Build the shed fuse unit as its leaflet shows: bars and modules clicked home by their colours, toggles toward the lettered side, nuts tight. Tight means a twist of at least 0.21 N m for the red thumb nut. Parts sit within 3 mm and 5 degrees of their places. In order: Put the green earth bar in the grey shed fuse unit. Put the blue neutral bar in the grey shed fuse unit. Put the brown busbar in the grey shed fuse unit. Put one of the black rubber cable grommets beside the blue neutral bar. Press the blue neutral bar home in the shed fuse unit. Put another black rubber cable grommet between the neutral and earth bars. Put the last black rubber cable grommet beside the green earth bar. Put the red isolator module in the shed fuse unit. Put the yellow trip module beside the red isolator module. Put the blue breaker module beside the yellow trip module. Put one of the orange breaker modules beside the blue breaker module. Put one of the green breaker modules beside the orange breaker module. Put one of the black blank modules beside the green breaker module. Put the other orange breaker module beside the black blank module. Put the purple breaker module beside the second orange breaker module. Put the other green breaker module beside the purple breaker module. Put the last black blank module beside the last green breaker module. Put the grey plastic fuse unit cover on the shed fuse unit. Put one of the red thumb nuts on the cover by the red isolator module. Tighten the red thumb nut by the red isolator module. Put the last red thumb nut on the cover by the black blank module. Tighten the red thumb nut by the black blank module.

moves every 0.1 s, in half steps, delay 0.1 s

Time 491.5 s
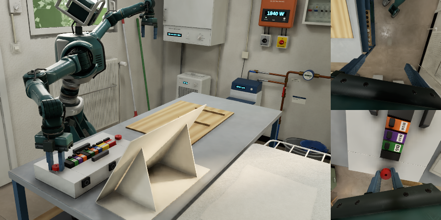C520 R412642480499600501597501476027e377584545 L476563777498600499430499572110e408536794

R499506498499592498500e500510500
R499506498499604498500e500508500
R499506498499606498500e500508500
R500506500500604500500e500506500
R500506500500604500500e499508503
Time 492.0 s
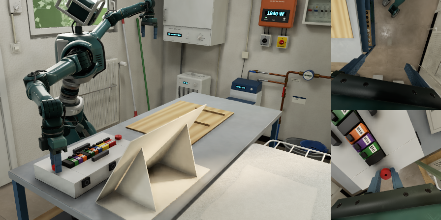C520 R413642481500600501543501410027e377586546 L476563777498600499430499572110e408536794

R500506500499604498500e498508501
R499506498499604498500e499508503
R499506498500604500500e501508502
R499504498500608500500e501508502
R500504500500606500500e501510502
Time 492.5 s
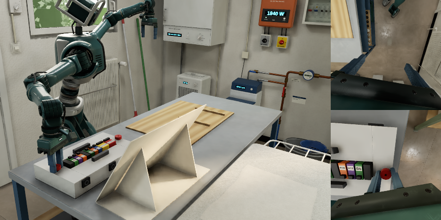C520 R414642482501600500453501412027e377587546 L476563777498600499430499572110e408536794

R500504500500604500500e501510502
R500504500500604500500e501510502
R500504500500606500500e501508502
R500504500499606498500e501508502
R498504501499604498500e501510502
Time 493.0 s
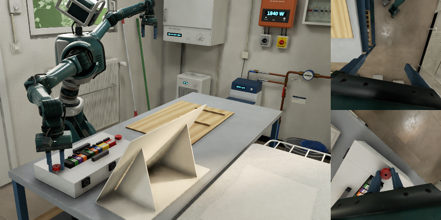C520 R415642481501600498401501485027e377589546 L476563777498600499430499572110e408536794

R498504501500604500500e501510502
R500504500500606500500e503512501
R500504500500606500500e503512501
R500504500499604498500e503512503
R500504500499604498500e503512503
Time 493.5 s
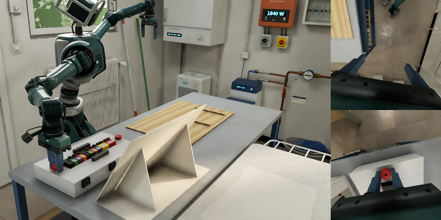C520 R415642480499600498429501571027e378592546 L476563777498600499430499572110e408536794

R500504500499606498500e503512503
R500504500500604500500e503514501
R500504500500604500500e503514501
R500504500499604498500e505514502
R500504500499602498500e505512502
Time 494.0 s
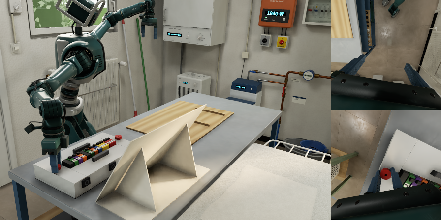C520 R414642479498600499515502599027e380595547 L476563777498600499430499572110e408536794

R500502500500584500500e505510502
R500502500500562500500
R500502500500534500500
hold
hold
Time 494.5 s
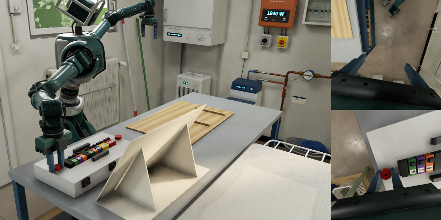C520 R414642479498600499558502581027e380596547 L476563777498600499430499572110e408536794

hold
hold
R500502500500500500515
R500502500500500500511
hold
R500500500500498500500
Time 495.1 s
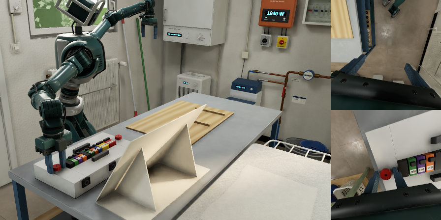C520 R414642479498600499559502581038e380596547 L476563777498600499430499572110e408536794

R498500501500486500500
R500500500500466500500
R500500500500438500500
R500500500500412500500e497492499
R500500500500396500500e497492499
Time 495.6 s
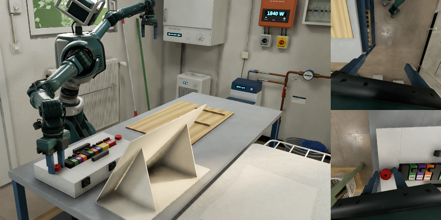C520 R414642479498600499521502598038e379595547 L476563777498600499430499572110e408536794

R500502500500390500500e495490498
R500502500501388502500e495488498
R500500500500388500500e495488498
R500498500500386500500e495488498
R497500499500388500500e496490500
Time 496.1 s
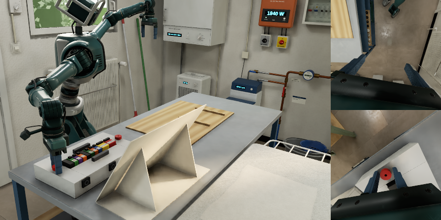C520 R415642480500600498428501570038e378592546 L476563777498600499430499572110e408536794

R499500498500390500500e497490499
R502500499500390500500e497490499
R500500500500388500500e497490499
R500500500500388500500e497490499
R500500500500390500500e497490499
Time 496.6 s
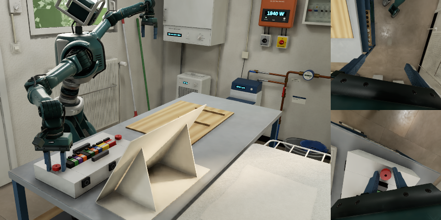C520 R415642481501600499403501477038e377589546 L476563777498600499430499572110e408536794

R500500500498388501500e497492497
R500500500498388501500e497492497
R500500500501388502500e499494498
R500500500501388502500e501494497
R500500500500388500500e499492498
